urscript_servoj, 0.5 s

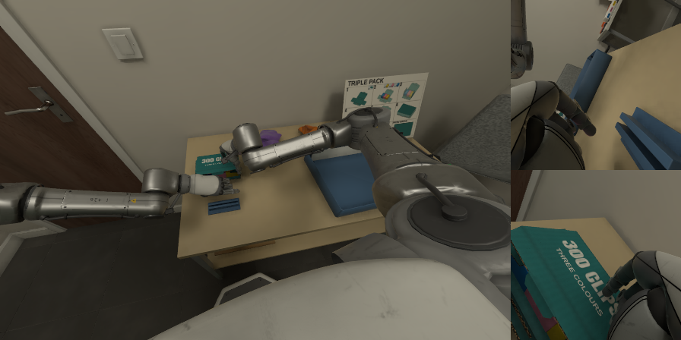R joints 59 51 -79 122 31 -69 76, 593 -100 54, -1 -1 -100, 95 30 -1, 63, tips 10 0 133, 13 113 133, 7 47 81, -11 43 71. L joints 74 47 -107 117 46 6 -13, 486 -48 38, 26 -50 -82, 47 81 -35, 50, tips 11 -6 134, 16 -96 136, 7 -47 80, -11 -44 71. Torso joints 678. Base. Camera 124 -29 592, 59 -23 -78, -36 -93 0
servoj([1.0316, 0.8892, -1.3779, 2.1285, 0.5366, -1.1997, 1.3254]) # right
rq_move(99) # right
set_thumb([0.010, 0.000, 0.133]) # right
set_index([0.013, 0.113, 0.133]) # right
set_middle([0.007, 0.047, 0.081]) # right
set_ring([-0.011, 0.043, 0.071]) # right
servoj([1.2883, 0.8255, -1.8759, 2.0437, 0.8087, 0.1075, -0.2330]) # left
rq_move(132) # left
set_thumb([0.011, -0.006, 0.134]) # left
set_index([0.016, -0.096, 0.136]) # left
set_middle([0.007, -0.047, 0.080]) # left
set_ring([-0.011, -0.044, 0.071]) # left
set_torso([0.678])
set_base([0.000, 0.000, 0.0000])

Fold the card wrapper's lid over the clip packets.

servoj([1.0797, 0.8941, -1.4055, 2.0995, 0.6629, -1.1654, 1.2710]) # right
rq_move(146) # right
set_index([0.024, 0.072, 0.136]) # right
set_ring([-0.011, 0.044, 0.071]) # right
servoj([1.3843, 0.8880, -1.9290, 2.0943, 0.8160, 0.1526, -0.1911]) # left
set_thumb([0.011, -0.005, 0.134]) # left
set_middle([0.007, -0.047, 0.081]) # left
set_ring([-0.011, -0.043, 0.072]) # left
set_torso([0.675])
set_base([0.000, 0.000, -0.0001])
